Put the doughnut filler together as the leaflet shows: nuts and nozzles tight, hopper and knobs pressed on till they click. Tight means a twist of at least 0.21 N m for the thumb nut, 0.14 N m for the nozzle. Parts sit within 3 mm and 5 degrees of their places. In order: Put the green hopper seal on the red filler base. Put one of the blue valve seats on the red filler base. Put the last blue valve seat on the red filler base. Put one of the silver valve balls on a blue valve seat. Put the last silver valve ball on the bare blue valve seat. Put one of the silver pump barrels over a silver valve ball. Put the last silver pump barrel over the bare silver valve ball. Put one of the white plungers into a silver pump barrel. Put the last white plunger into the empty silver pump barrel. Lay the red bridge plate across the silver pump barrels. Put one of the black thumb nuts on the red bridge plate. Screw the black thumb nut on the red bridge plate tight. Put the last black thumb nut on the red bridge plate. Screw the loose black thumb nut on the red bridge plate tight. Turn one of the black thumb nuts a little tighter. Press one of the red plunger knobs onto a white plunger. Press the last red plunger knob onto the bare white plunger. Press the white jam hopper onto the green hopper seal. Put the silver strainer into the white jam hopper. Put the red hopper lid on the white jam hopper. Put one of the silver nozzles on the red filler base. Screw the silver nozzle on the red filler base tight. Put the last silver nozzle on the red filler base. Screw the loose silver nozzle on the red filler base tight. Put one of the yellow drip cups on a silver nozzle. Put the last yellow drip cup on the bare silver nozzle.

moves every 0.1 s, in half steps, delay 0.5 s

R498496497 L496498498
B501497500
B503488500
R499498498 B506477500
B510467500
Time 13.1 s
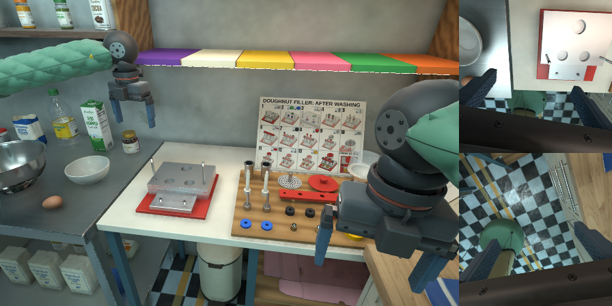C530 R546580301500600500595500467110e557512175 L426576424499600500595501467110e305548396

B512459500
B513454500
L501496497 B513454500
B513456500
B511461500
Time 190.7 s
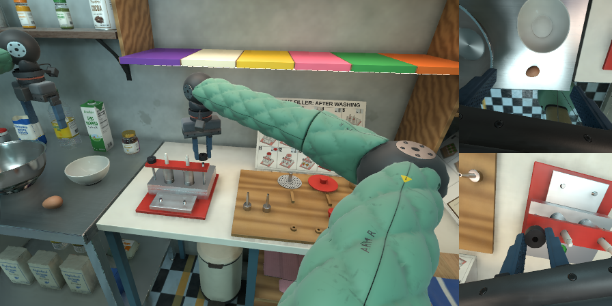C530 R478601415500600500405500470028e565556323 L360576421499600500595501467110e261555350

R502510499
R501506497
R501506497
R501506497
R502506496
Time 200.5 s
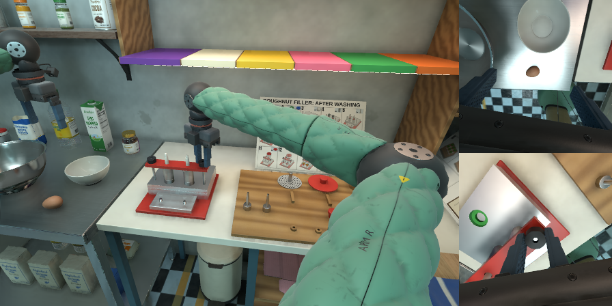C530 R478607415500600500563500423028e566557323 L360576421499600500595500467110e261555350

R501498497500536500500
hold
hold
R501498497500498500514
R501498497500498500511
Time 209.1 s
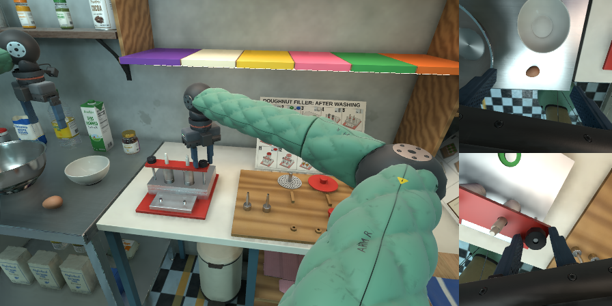C530 R478607415500600500574500567039e566558323 L360576421499600500595500467110e261555350

R501498497500382500500
R501496497501382502500e491506508
R502498496501384502500
R502496496501384502500e490504507
R501498497500408500481
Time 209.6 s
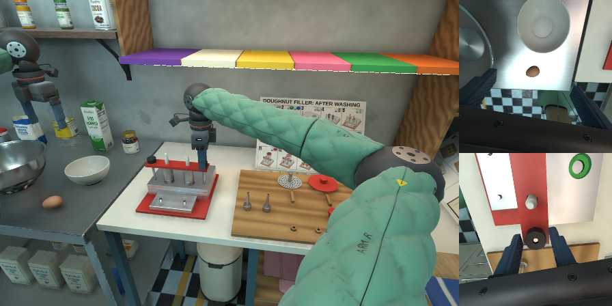C530 R478607415500600499480501598039e565559323 L360576421499600500595500467110e261555350

R502496499502452499500
hold
R499498496500498500500
R499498496
hold
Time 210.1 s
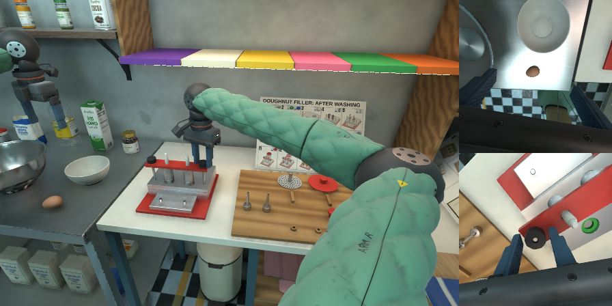C530 R478608415500600500406500534039e566559323 L360576421499600500595500467110e261556351

R499498496500526500490
R499498496501570502500
R499498496501604502500e493506507
R499498496500616500500
R499498496500618500500e489504509
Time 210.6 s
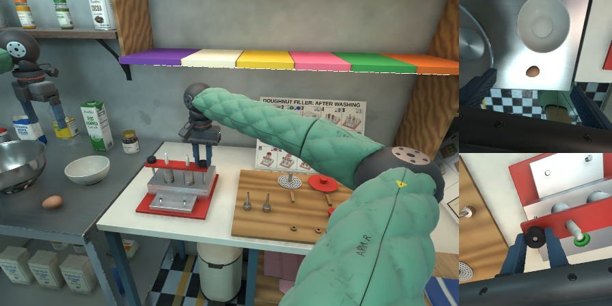C530 R478607415501600500402501521028e565559323 L360576421499600500595500467110e261556351

R499498496500618500500
R499498496500620500500e489502509
R498498497501618502500
R498498497501616502500e489500509
R498498497500618500500
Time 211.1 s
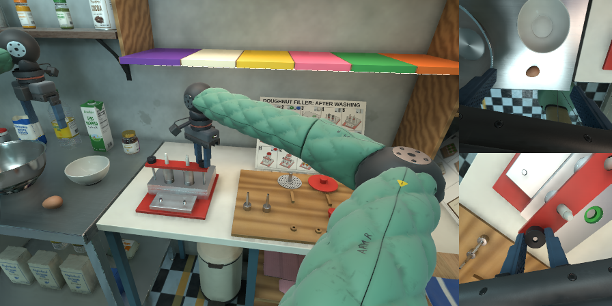C530 R478607415501600500440500580028e566559323 L360576421499600500595501467110e261555350

R499498498500620500500
R499498498500620500500e489504509
R499498498503618501500
R499498498502622499500
R499498498500618500500e489504509
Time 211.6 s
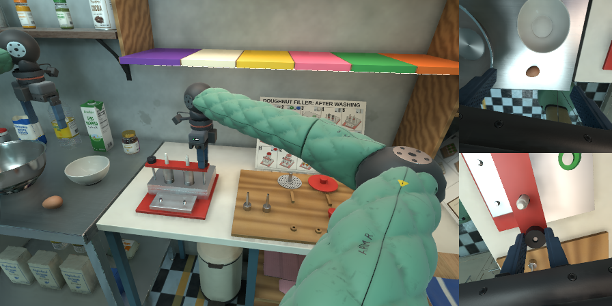C530 R478607415500600500538500593028e566558323 L360576421499600500595500467110e261556350

R499498498500620500500
R499498498500618500500
R500498500502622499500e489504509
R502498499502618499500
R502498499500620500500e489498509
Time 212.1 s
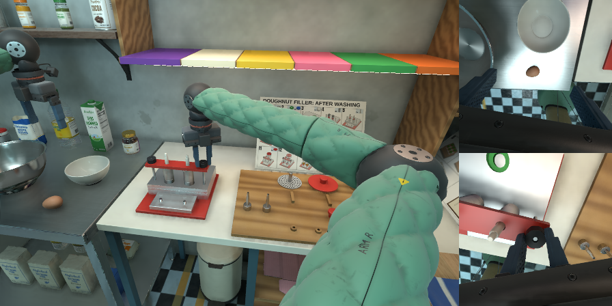C530 R478607415500600499599500513028e565558323 L360576421499600500595500467110e261555350

R502498499501620502500
R502498499500618500500
R502498499502616499500e489500509
R501498497502598499500
R501498497502554499500
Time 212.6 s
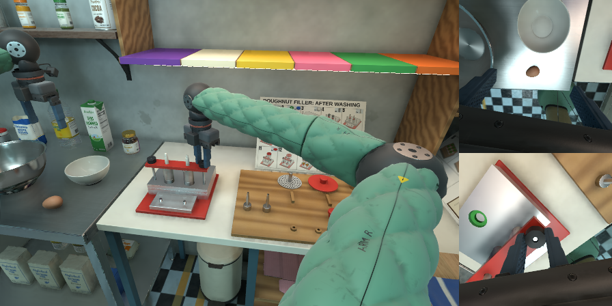C530 R478607415500600500561500421028e565557323 L360576421499600500595500467110e261555350

hold
hold
R501498497500500500515
R501498497500500500511
hold
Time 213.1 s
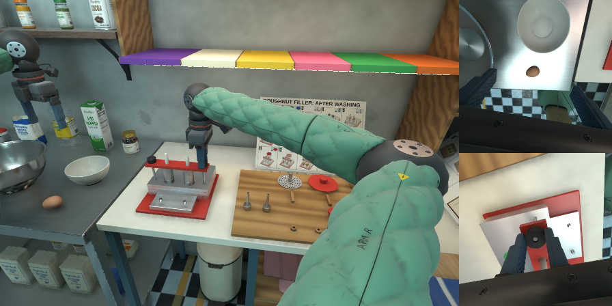C530 R478608415500600500472500404028e565556323 L360576421499600500595500467110e261555350

hold
R502496496503496501500
R502496496501460502500
R501496497500416500500e489506509
R501498497500390500500
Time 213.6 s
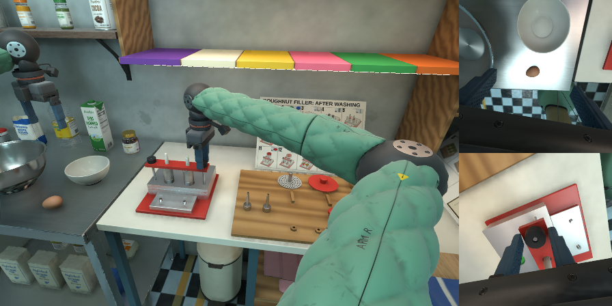C530 R478608415500600499470500404041e565556323 L360576421499600500595500467110e261555350

R502498499500382500500
R503498498500380500500e491508508
R501496497500382500500
R501496497500384500500
R501498497500384500500e491512508
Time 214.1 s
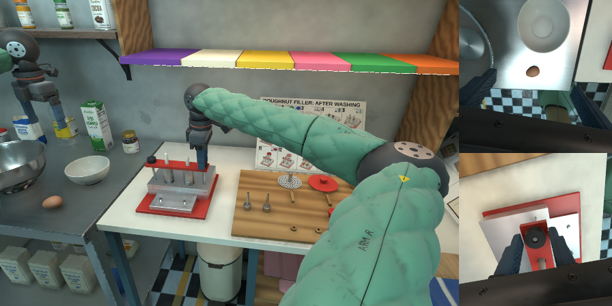C530 R478608415500600500508500400039e566556323 L360576421499600500595501467110e261555350

R501498497500382500500
R502496496500382500500e491508508
R501498497500382500500
R501496497500382500500e489508509
R501498497500384500500
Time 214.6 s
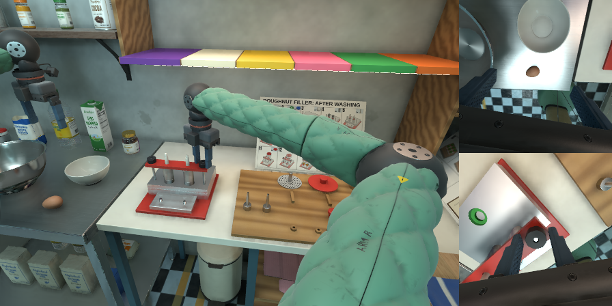C530 R478608415500600500590500456039e566558323 L360576421499600500595500467110e261555350

R502496496500384500500e489502509
R502496496500382500500
R501496497500384500500
R501498497500384500500e491512508
R501498497500380500500
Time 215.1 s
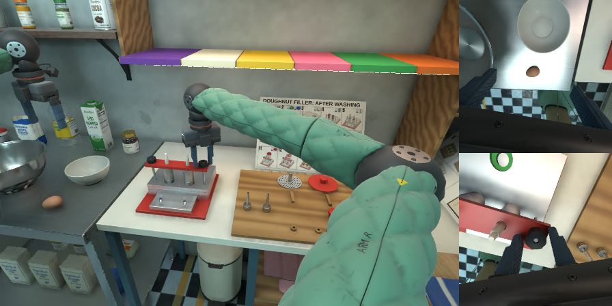C530 R478608415500600500583500555039e566558323 L360576421499600500595500467110e261555350

R501496497500382500500e489506509
R501498497500384500500
R502496499501382502500e489502509
R501498497501382502500
R502496496500386500481
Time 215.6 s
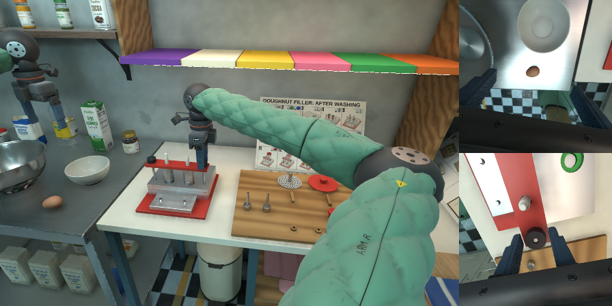C530 R478608415500600500494500600039e566559323 L360576421499600500595500467110e261555350

R502496496500420500500
hold
R499498498501494502500
R499498498501502502500
R501498497500536500500e489498509
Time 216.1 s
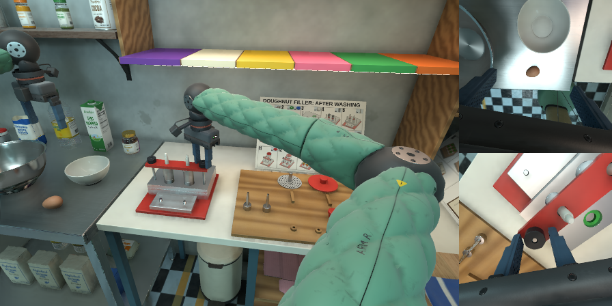C530 R478608415500600500411500545039e565560323 L360576421499600500595500467110e261555350

R501498497502582499490
R501498497502610499500
R501498497500618500500e489504509
R501498497501618502500
R501498497500616500500
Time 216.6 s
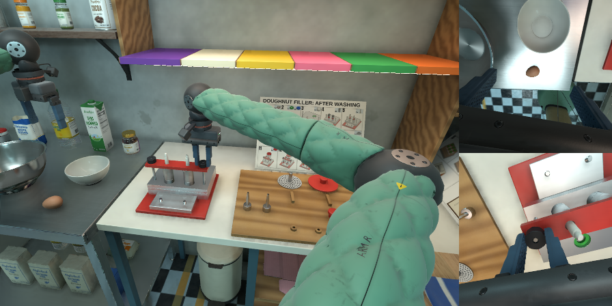C530 R478608415500600500403500524028e565559323 L360576421499600500595500467110e261555350

R501498497500618500500e489502509
R501498497500616500500
R501498497500616500500
R501498497500618500500e489504509
R501498497500618500500
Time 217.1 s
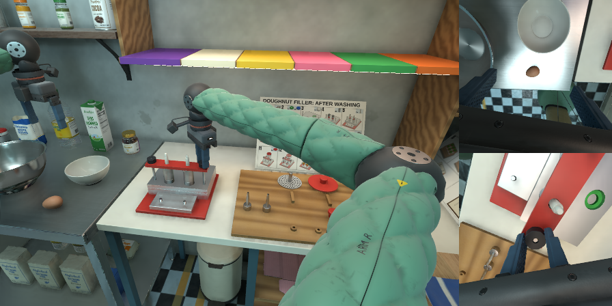C530 R478608415500600500465500594027e566559323 L360576421499600500595500467110e261555350

R501498497500618500500
R501498497502618499500e491506508
R501498497502618499500
R501498497500616500500e489498509
R501498497500618500500
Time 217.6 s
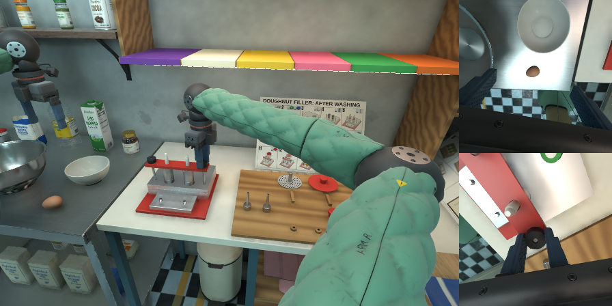C530 R478608415500600499563500578027e566558323 L360576421499600500595500467110e261556351

R501498497500618500500
R501498497500618500500e489504509
R501498497500616500500
R501498497500618500500
R501498497500618500500e491506508
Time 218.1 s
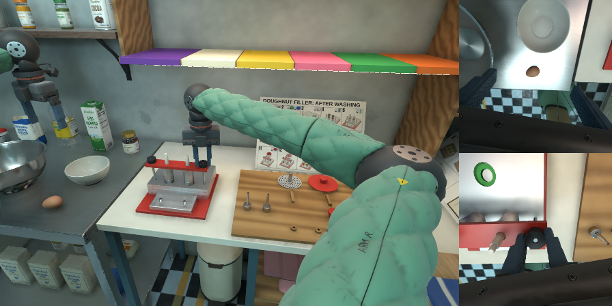C530 R478608415500600500599500486027e566557323 L360576421499600500595501467110e261555350

R501498497500618500500
R499498498500618500500e489500509
R499498498500586500500
hold
R501498497501508502500
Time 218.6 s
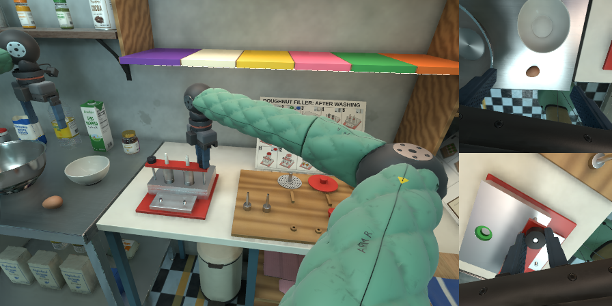C530 R478608415500600500539500408027e566557323 L360576421499600500595500467110e261555350

hold
R501498497500500500515
R499498498500500500512
hold
hold
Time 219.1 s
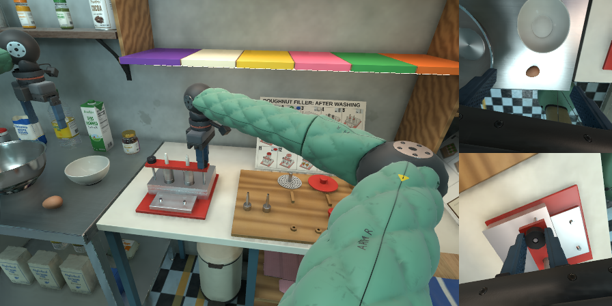C530 R478608415500600500470500404027e566556323 L360576421499600500595500467110e261555350

R502496496501498502500
R502496496501468502500
R502496496500424500500e489504509
R501496497500396500500
R501496497500388500500
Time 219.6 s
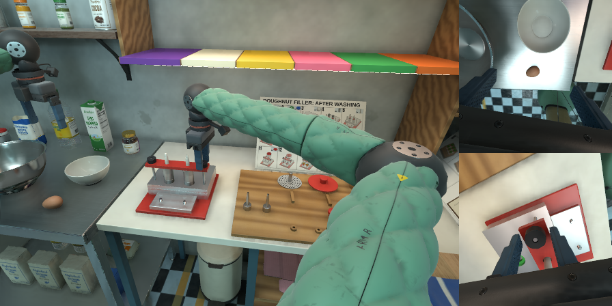C530 R478608415500600500470500405039e565556323 L360576421499600500595500467110e261555350

R501498497500386500500e491512508
R502498496500388500500
R502496496501388502500e491506508
R502498496500388500500
R502496499500386500500
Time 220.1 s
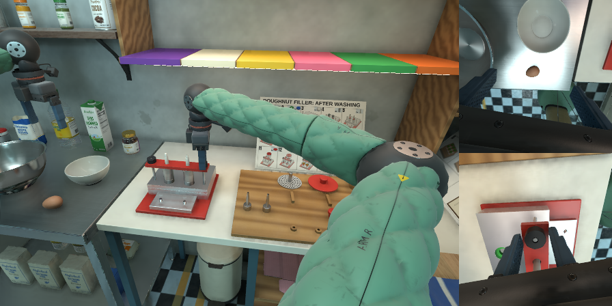C530 R478608415500600500524500403039e566557323 L360576421499600500595500467110e261555350

R499496498500388500500e489506509
R501496497500390500476
R501496497500418500500
R502498496500460500500
hold
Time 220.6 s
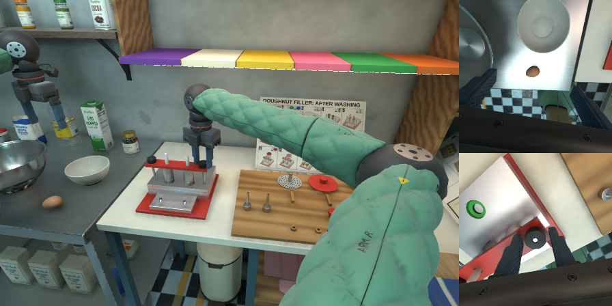C530 R478608415500600500595500468039e566558323 L360576421499600500595500467110e261555350

hold
hold
R501498497500526500500
R501498497500552500500e489504509
R501498497500564500500
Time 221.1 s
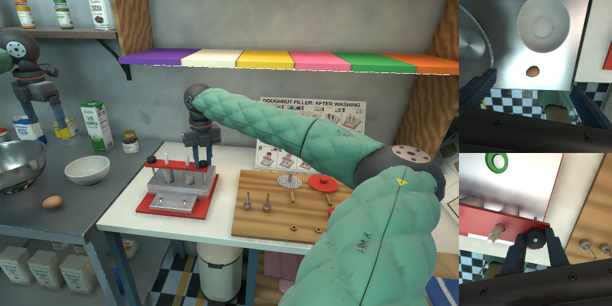C530 R478608415500600500594500534029e566558323 L360576421499600500595500467110e261555350

R501498497500566500500
R501498497500564500500e489504509
R501498497500564500500
R501498497500566500500
R501498497500564500500
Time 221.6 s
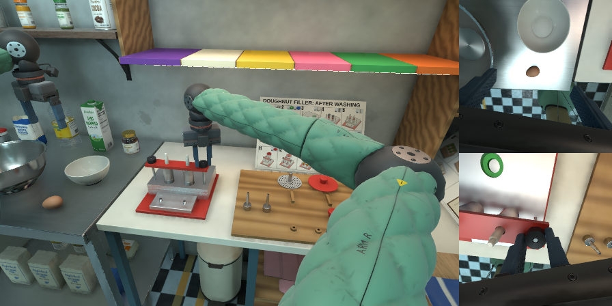C530 R478608415500600499599500512028e566558323 L360576421499600500595500467110e261555350

R501498497500550500500e489500509
R501498497500500500500
hold
hold
hold
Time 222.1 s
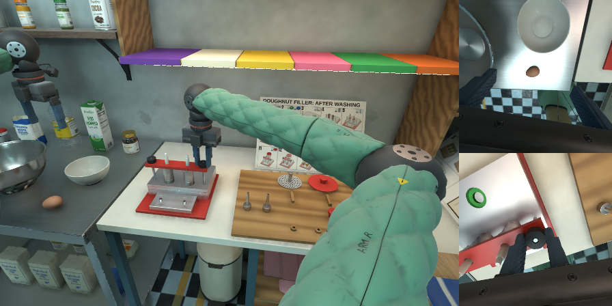C530 R478608415500600500590500457028e566558323 L360576421499600500595500467110e261555350

hold
R502498499500502500500
R502498499500514500500
R502498499503528501500
R502500499503524501500
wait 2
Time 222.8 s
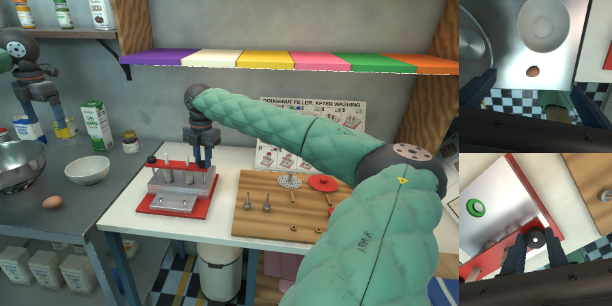C530 R478608415500600499588500452028e566557323 L360576421499600500595500467110e261555350

R501498497500500500500
hold
hold
hold
hold
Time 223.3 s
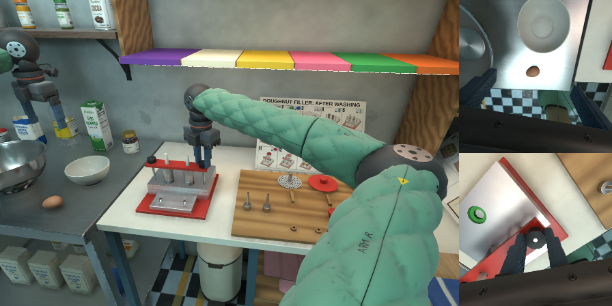C530 R478608415500600500581500442028e566558323 L360576421499600500595500467110e261555350

hold
hold
hold
R501496497500500500514
R501496497500500500513
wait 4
R503486498500502500500
R502474499
R496454501501498502500
R486440500501488502500
R463436502502464499500
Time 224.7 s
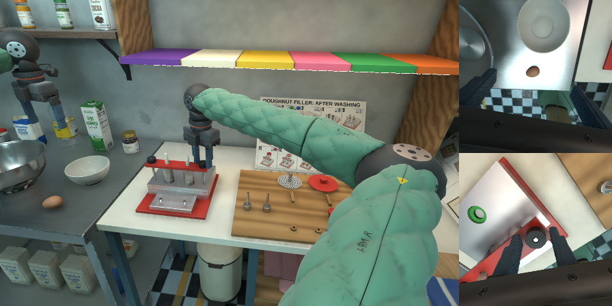C530 R478608415500600500582500442041e566558323 L360576421499600500595500467110e261555350

R439448506502440499500e446480542
R423462507500426500500e436484549
R424474509500424500505e439492545
R424484509500424500500e439500542
R423492507500424500500
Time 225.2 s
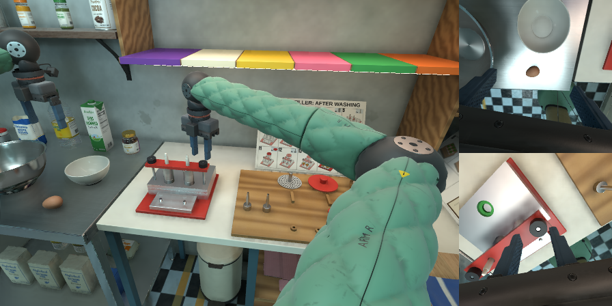C530 R475597416500600500587500450041e563553325 L360576421499600500595501467110e261555350

R423500507500424500497
R424508509500424500500
R427520509501426502500e436518537
R429532508501430502500
R448540505500448500500
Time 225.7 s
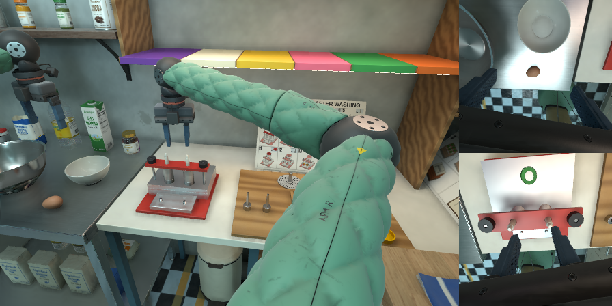C530 R455591419500600500599500515046e549550334 L360576421499600500595500467110e261555351

R465542501500466500500
R486536500501482502500
R496526498
hold
hold
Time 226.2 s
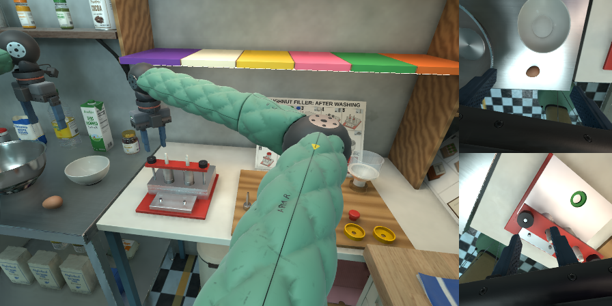C530 R437598421500600499572501569043e536554342 L360576421499600500595500467110e261556351

hold
hold
R501506497
R501514497
R502518496
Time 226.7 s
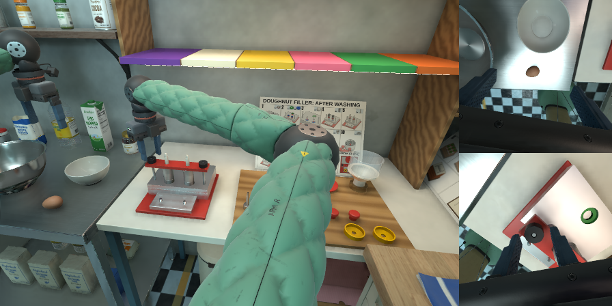C530 R435604421499600500566501575043e535557343 L360576421499600500595501467110e261556351

R502514496500500500472
R502510496
R499502496502500499500
hold
hold
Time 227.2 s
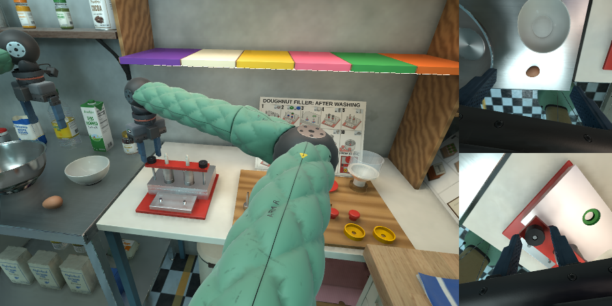C530 R435607421499600499566501575043e535559343 L360576421499600500595500467110e261556351

hold
hold
R502498499500526500500
R502498499500554500500
R502498499500566500500e487504506
R502498499500566500500
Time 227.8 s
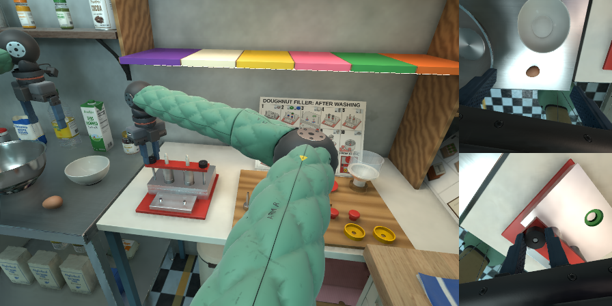C530 R435608421500600500566501575029e535560343 L360576421499600500595500467110e261556351

R502498499502552499500
R503498498502536499500
R503498498500526500500
R502498496500524500500
R502498496500524500500
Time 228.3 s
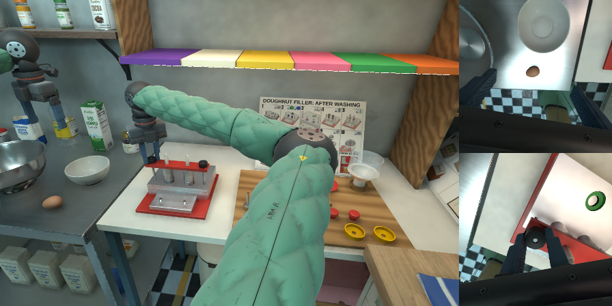C530 R434608421499600499590501543028e535560343 L360576421499600500595500467110e261556351

R502498496500524500500e489500505
R502498496500524500500
R502498496500524500500
R502498496500524500500
R502498496500524500500
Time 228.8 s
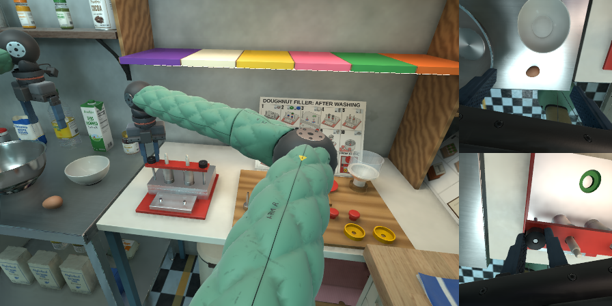C530 R434608421500600500598500519027e535560343 L360576421499600500595500467110e261556351

R502498496500524500500
R502496496500500500500
hold
hold
hold
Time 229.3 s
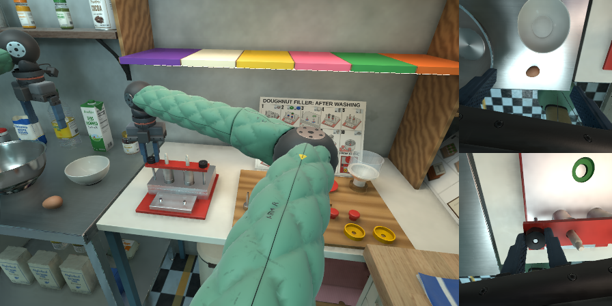C530 R434608421500600500600500499027e535559343 L360576421499600500595500467110e261557351

hold
R502496496500500500500
R502496496500514500500
R502496496500526500500
R502496496500524500500
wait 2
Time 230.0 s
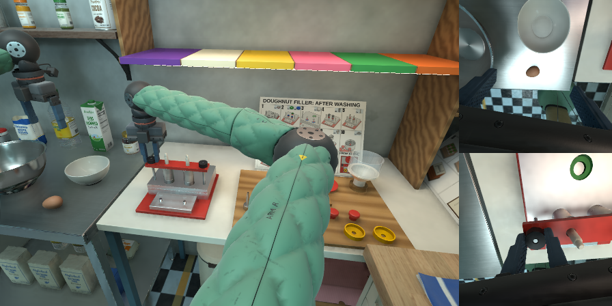C530 R434608421500600500600500498027e535559343 L360576421499600500595500467110e261557351

R502496496500502500515
R502496496500502500514
hold
hold
hold
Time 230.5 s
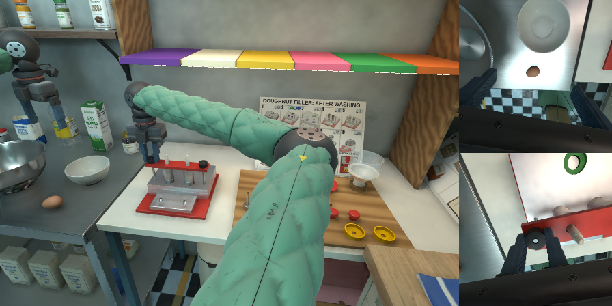C530 R434608421500600500599500486027e535560343 L360576421499600500595500467110e261557351

hold
hold
R501486497
R502472496
R507454496e489482505
R516444492e499472498
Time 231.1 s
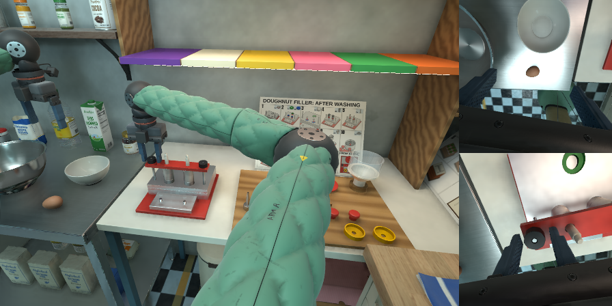C530 R435608421500600500599500485041e535560343 L360576421499600500595500467110e261557351

R542442487
R571450480
R597460477
R607476473500500500504
R611488473e570502454
R613494472
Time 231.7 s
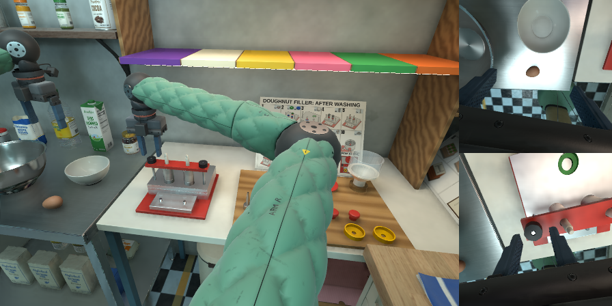C530 R437599421500600500599500485041e538554341 L360576421499600500595500467110e262557351

R610498471
R608504472
R610506471e562514448
R611508473e557514448
R610510471500498500500e557516444
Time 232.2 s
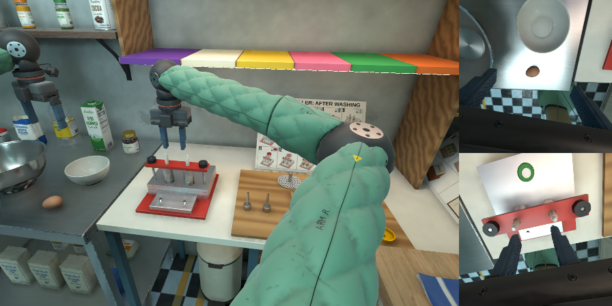C530 R462593415500600501599500485045e558552329 L360576421499600500595501467110e261557351

R612516470e552518444
R613516472e549520444
R613516472e547518443
R613520472e544520443
R613520472500500500504e541518442
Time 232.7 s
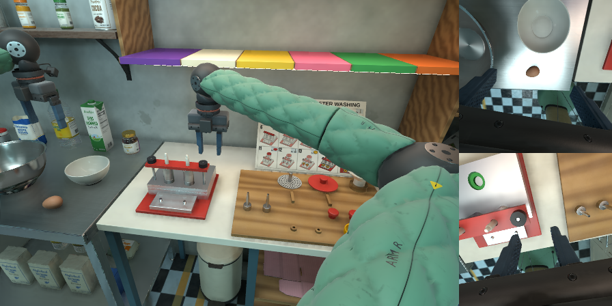C530 R490594409500600500599500485045e576555313 L360576421499600500595500467110e261556351

R613522472e536516445
R611524473499500498497
R611526473
R608528472
R607532471e525516450
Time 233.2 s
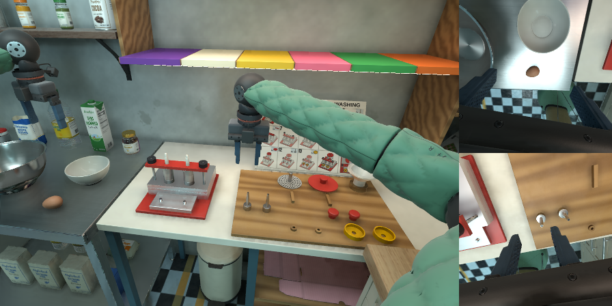C530 R518600402500600500599501486045e590559295 L360576421499600500595500467110e261557351

R606534472
R606536472
R604538473
R593544475e513520465
R585546476e510516472
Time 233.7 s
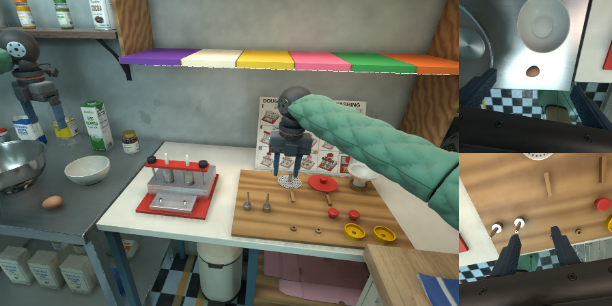C530 R546607396500600500599500486046e599562279 L360576421499600500595500467110e261557351

R560540482
R542540487
R522530493
R512522497
R503510498
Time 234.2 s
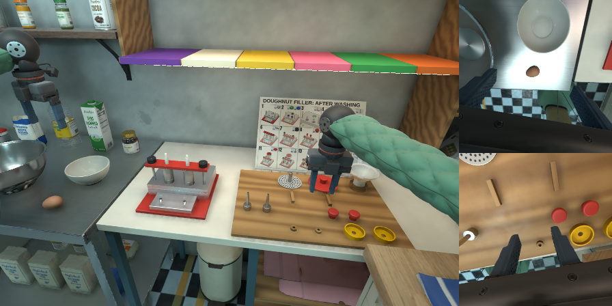C530 R572618390500600500599500486046e605566266 L360576421499600500595500467110e261557351

hold
hold
hold
hold
hold
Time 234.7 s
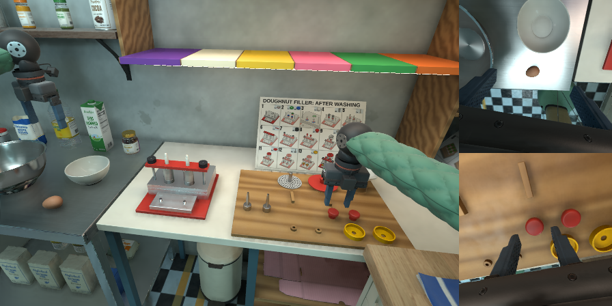C530 R580626388500600500599500486046e605569263 L360576421499600500595501467110e261557351

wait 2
R498506501
R498518501
R497530499
R499532498
R499528498
R501522497
